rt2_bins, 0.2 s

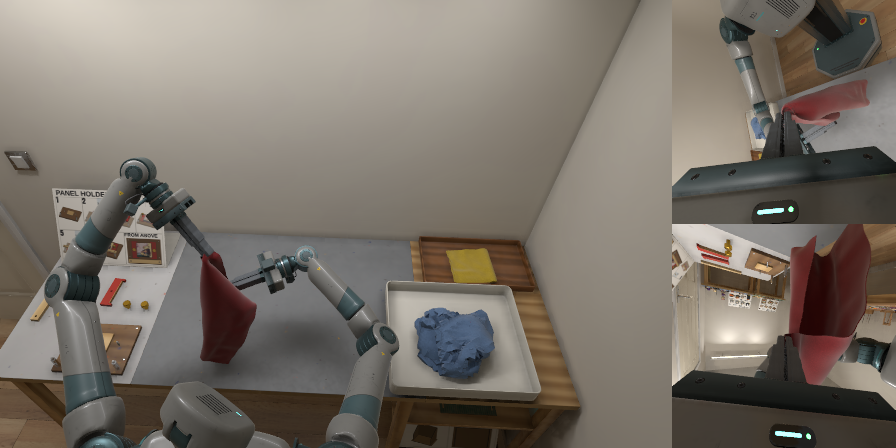R 590 120 279, -42 90 -11, -91 -42 0, 2. L 549 128 490, -35 -61 -71, 6 74 -67, 3. Base. Camera -195 -236 1349, 71 3 -70, 5 -100 2

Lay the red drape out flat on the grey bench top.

0 128 126 128 127 127 126 255 127 128 128 129 127 129 245 128 128 128
